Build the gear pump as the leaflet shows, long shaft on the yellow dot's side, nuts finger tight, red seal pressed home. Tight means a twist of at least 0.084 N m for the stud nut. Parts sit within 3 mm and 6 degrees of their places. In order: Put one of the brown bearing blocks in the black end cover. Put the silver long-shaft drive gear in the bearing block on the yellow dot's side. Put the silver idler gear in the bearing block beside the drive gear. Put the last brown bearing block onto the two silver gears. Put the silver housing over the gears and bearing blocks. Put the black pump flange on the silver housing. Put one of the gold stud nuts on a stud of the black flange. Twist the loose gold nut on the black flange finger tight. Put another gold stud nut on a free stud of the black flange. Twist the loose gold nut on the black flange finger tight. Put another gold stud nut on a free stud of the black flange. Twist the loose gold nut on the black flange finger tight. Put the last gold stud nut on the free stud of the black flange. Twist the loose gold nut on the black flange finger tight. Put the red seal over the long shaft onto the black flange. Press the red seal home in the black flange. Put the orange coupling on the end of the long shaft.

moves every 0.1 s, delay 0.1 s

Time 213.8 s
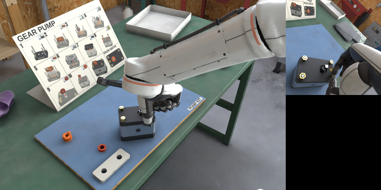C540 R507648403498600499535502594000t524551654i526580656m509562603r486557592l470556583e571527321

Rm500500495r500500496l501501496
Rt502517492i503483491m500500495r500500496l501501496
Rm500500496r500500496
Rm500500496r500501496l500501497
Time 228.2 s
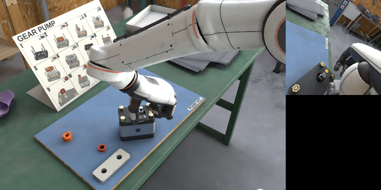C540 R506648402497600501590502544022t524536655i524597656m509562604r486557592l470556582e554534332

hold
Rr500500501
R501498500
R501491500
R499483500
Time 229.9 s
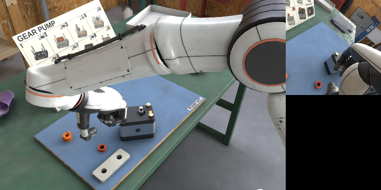C540 R468648388498600500559501581022t524536655i524597656m509562605r486557594l470555584e540540327

R502514500
hold
hold
hold
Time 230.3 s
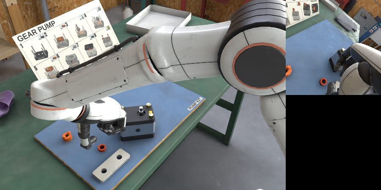C540 R468653388497600500558502581022t524536655i524597656m509562605r486557594l470555584e539540328

R501507501500499500500
R501515502
R501522501
R501524500
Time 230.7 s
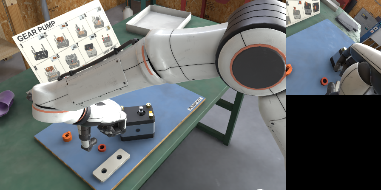C540 R468658389497600499558502582022t524536655i524597656m509562605r486557594l470555584e537542329

R501523500
R501520500
R502514500
R502509500
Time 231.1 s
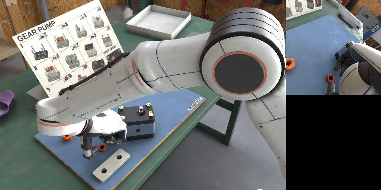C540 R468668389497600500558502582022t524536655i524597656m509562605r486557594l470555584e533545330

R501504500
hold
hold
Rt500503500i500497500
Rt501505500i501495500
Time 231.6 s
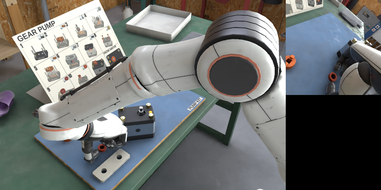C540 R468670389497600500558502582022t524536655i524597656m509562605r486557594l470555584e533545330

hold
Ri500495500
Rt500501500i500495500
Rt500501500i501495500
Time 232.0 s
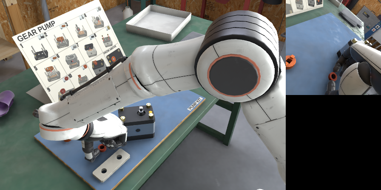C540 R468670389497600500558502582014t525541655i524591656m509562605r486557594l470555584e533545330

Rt500502500i501495500
Rt500503500i501495500
Rt500499500i499500500
Rt500501499i500498499m500500499r500500499
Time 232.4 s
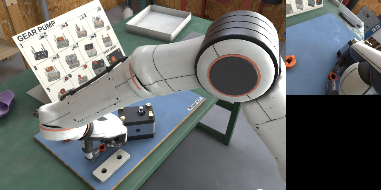C540 R468670389497600500558502582010t525543655i525587657m509562605r486557594l470555584e533545330

Rt500504498i500496498m500500496r500500496l501501497
Rt500506498i501495498m500500495l501501496
Rm500500495r500500496
Rt501506498i501494498m500500495r500500496l501501496
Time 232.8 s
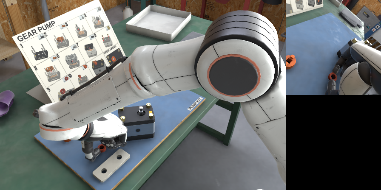C540 R468670389497600500558502582009t524543654i525586656m509562600r486557590l470556581e533545330

Rm500500496r500500496
Rm500500496r500501496l500501497
Rm500500496r500501496l500501497
R501498500m500500496r500501496l500501497
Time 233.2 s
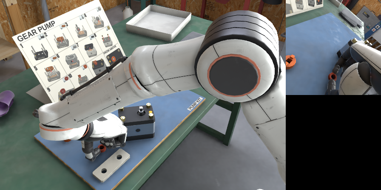C540 R468670389497600500558502582009t525544654i525586656m509562595r486558585l470558577e533545330

R501492500m500501496r500501496l500501497
R501484500
R501473501m500502498r499502498l500501498
R501465501
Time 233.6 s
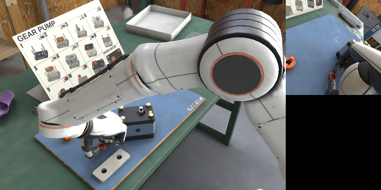C540 R468665389497600500558502582009t525544654i525585656m509563590r486559581l469559573e535543329

R502457502499500500500
R504454503499499500500t500506498r500502499
R512460508500494500500
R521472512500489500500
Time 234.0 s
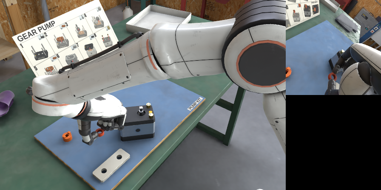C540 R470645390497600499554503584010t525544654i525585656m509564589r486561580l469560572e544537327

R524483514500485500500
R524489515500483500500
R523493514501483500500
R523494515501483500500
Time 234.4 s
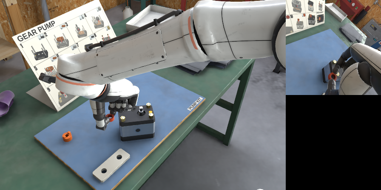C540 R480640397497600498533503595010t525544654i525585656m509564589r486561579l469560572e558531324

R524494515501483500500
R524495514501483500500
R523496513501483500500
R523496513501483500500
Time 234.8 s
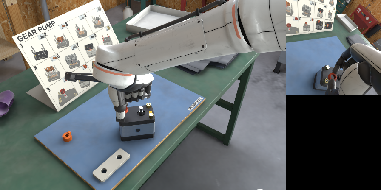C540 R489639402498600498510503599010t525544654i525585656m509564589r486561579l469560572e570527321

R523495514501484501500
R523496513500486501500
R517502509500491500500
R509507505501496500500
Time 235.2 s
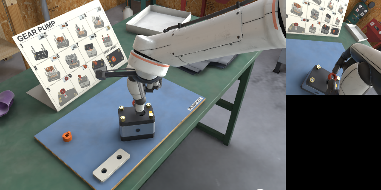C540 R498637408498600497487503599010t525544654i525585656m509564589r486561579l469560572e578526318

R504506502
R502502500
hold
hold
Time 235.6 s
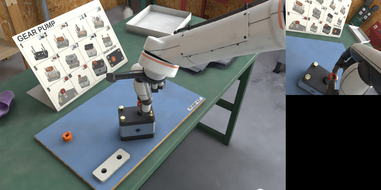C540 R500640409498600498485502599010t525544654i525585656m509564589r486561579l469560572e578526318

R500502500
R500504499
R500506499
R500507499
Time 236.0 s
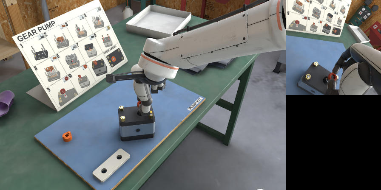C540 R500641409498600498485502599010t525544654i525585656m509564589r486561579l469560572e577526318

R501509500
R501510500
R501509500
R501507500
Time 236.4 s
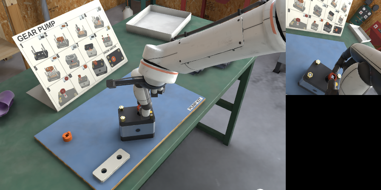C540 R500645409498600498485502599010t525544654i525585656m509564589r486561579l469560572e576526320

R501506500
R501505500
hold
R500500500
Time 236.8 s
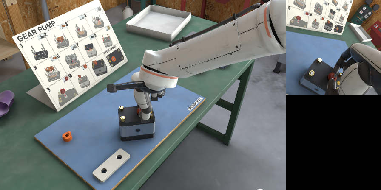C540 R500648409498600498485502599010t525544654i525585656m509564589r486561579l469560572e575526321

hold
hold
Rt500504499i501496498
Rt500501500i500498500
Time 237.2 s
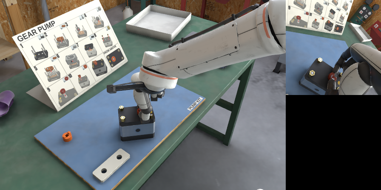C540 R499648409498600498485502599010t525544654i525585656m509564589r486561579l469560572e575526321

Rt500499500i500501500
hold
Rt500498499i500502499
Ri500502500
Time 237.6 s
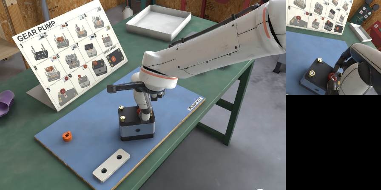C540 R499648409498600498485502599013t525542655i525587656m509564589r486561579l469560572e575526321

Rt500496500i499504500
Rt500498500i499505500m500499505r500499502l500499502
Rt500500501m500498510r500500505l501497507
Rt500501500m500498511r500498506l500498505
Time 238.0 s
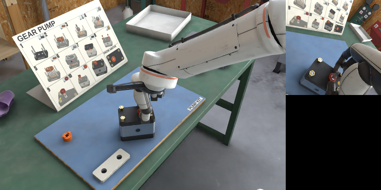C540 R499648409498600498485502599017t525539654i524592656m509563595r486561582l469558575e575526321

Rm499500508r500495506l501498508
Rm499500506r500497506
R501498500r500498505l501498504
R500495499m500500502l501500502
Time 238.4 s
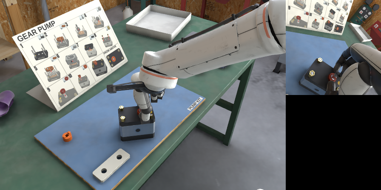C540 R499648409498600498485502599016t525540654i524593656m508561604r486557590l470555583e575526321

R500493498r500500503
R500493499499500500500l500500501
R500494500m500500501r500501502
hold
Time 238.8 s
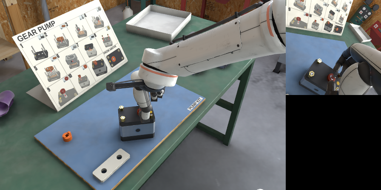C540 R499645409498600497485502599016t525540654i524593656m509562605r486556593l470555584e576526320

hold
hold
Rt500505500i501495500
hold
Ri501495500
